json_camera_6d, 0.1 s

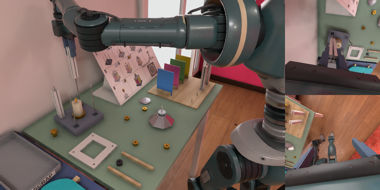R 580 -313 885, 0 83 55, 99 -8 12, 110. L -280 -165 860, 0 83 55, 78 35 -52, 20. Base. Camera 614, 0 -83 -55
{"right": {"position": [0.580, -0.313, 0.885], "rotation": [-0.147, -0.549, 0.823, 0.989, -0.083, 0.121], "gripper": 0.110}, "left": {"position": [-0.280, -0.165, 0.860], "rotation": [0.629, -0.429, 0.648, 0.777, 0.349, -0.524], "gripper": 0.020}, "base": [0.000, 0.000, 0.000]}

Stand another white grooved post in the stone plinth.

{"right": {"position": [0.580, -0.313, 0.885], "rotation": [-0.147, -0.549, 0.823, 0.989, -0.083, 0.121], "gripper": 0.110}, "left": {"position": [-0.280, -0.162, 0.862], "rotation": [0.629, -0.429, 0.648, 0.777, 0.349, -0.524], "gripper": 0.009}, "base": [0.000, 0.000, 0.000]}
